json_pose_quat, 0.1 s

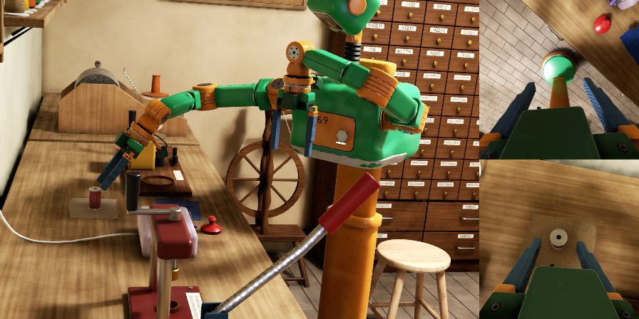R 443 -476 73, 47 -35 -81, -63 -78 -2, 59. L 277 -30 226, 0 0 -100, 0 -100 0, 80. Camera 1732 752 607, -82 -52 -25, -55 83 8
{"right": {"position": [0.443, -0.476, 0.073], "rotation": [0.092, 0.897, -0.319, 0.293], "gripper": 0.059}, "left": {"position": [0.277, -0.030, 0.226], "rotation": [0.000, -1.000, -0.002, 0.000], "gripper": 0.080}}

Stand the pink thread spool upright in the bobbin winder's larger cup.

{"right": {"position": [0.453, -0.485, 0.046], "rotation": [0.092, 0.896, -0.319, 0.294], "gripper": 0.054}, "left": {"position": [0.278, -0.030, 0.226]}}
